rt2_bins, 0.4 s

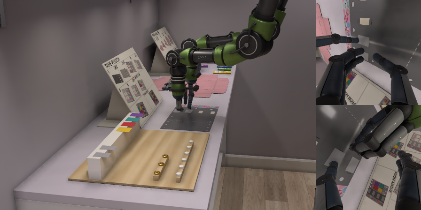R 545 -3 76, 24 65 -72, 49 56 67, 126, tips 0 -81 142, 12 74 147, -12 74 147. L 512 27 49, 10 -59 -80, -14 79 -60, 20, tips 0 19 146, 12 -18 146, -12 -18 147. Base. Camera -82 1583 562, 40 -87 -29, -91 -41 -3

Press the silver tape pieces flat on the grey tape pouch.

0 167 111 128 140 122 128 0 128 132 130 128 128 128 128 128 128 150 114 120 154 132 128 214 128 128 128 128 128 128 128 128 128 128 128 128
